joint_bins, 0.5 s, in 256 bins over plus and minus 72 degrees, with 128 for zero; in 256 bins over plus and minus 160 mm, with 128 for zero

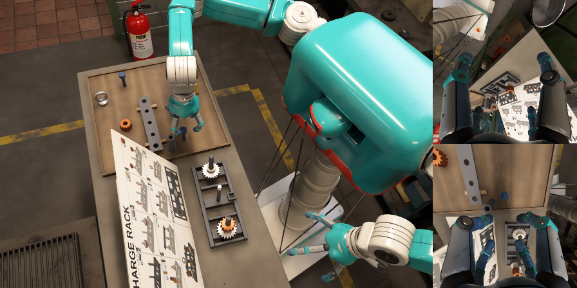R joints 82 65 -69 110 -83 90 125, 435 -246 167, 0 0 -100, -46 89 0, 55, tips 0 -34 123, 34 0 123, 0 34 123, -34 0 123. L joints 123 88 -119 137 -74 45 134, 351 230 189, 18 -36 -92, 33 90 -28, 126, tips 0 73 123, 73 0 123, 0 -73 123, -73 0 123. Torso joints 453. Camera 699 290 1005, -31 -43 -85, -85 53 3

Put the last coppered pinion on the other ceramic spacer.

121 139 129 105 127 128 93 111 128 128 128 128 128 128 128 128 128 128 128 128 128 128 128 128 128 128 128 255 128 128 128 128 128 128 128 128 128 128 128 128 128
